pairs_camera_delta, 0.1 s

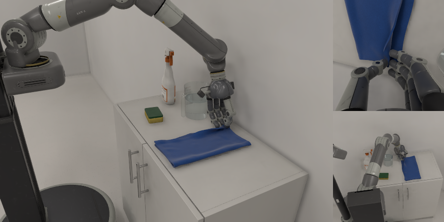R 235 43 1088, 19 96 22, -40 -13 91, 3, tips 0 -14 176, 30 10 177, 0 12 179, -30 10 177. Camera 573, 0 -89 -45

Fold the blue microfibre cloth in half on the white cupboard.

position x=+0 y=+0 z=+0 rotation rx=+0.1 ry=+0.0 rz=+0.0 grip=-3 thumb thumb_x=+0 thumb_y=+0 thumb_z=+0 index index_x=+0 index_y=+0 index_z=+0 middle middle_x=+0 middle_y=-2 middle_z=-1 ring ring_x=+0 ring_y=+0 ring_z=+0
